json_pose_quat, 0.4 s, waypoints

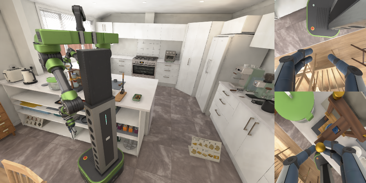R 765 -133 1240, 16 -4 -99, -20 -98 1, 16, tips 0 -18 145, 12 17 145, -12 13 146. L 37 220 840, 0 0 -100, -100 0 0, 40, tips 0 29 145, 12 -28 146, -12 -28 146. Base. Camera -902 491 1675, 55 -71 -44, -78 -62 4
{"right": {"position": [0.765, -0.133, 1.240], "rotation": [0.013, 0.992, -0.100, 0.081], "gripper": 0.016, "thumb": [0.000, -0.018, 0.145], "index": [0.012, 0.017, 0.145], "middle": [-0.012, 0.013, 0.146]}, "left": {"position": [0.037, 0.220, 0.840], "rotation": [0.000, -0.708, 0.706, 0.002], "gripper": 0.040, "thumb": [0.000, 0.029, 0.145], "index": [0.012, -0.028, 0.146], "middle": [-0.012, -0.028, 0.146]}, "base": [0.000, 0.000, 0.000]}

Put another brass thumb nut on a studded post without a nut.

{"right": {"position": [0.768, -0.135, 1.232], "gripper": 0.001, "thumb": [0.000, 0.001, 0.137], "index": [0.012, 0.002, 0.139], "middle": [-0.012, -0.003, 0.138]}, "left": {"position": [0.037, 0.219, 0.840], "rotation": [0.001, -0.708, 0.706, 0.002], "gripper": 0.039, "index": [0.012, -0.027, 0.147], "middle": [-0.012, -0.027, 0.147]}, "base": [-0.001, 0.000, 0.000]}
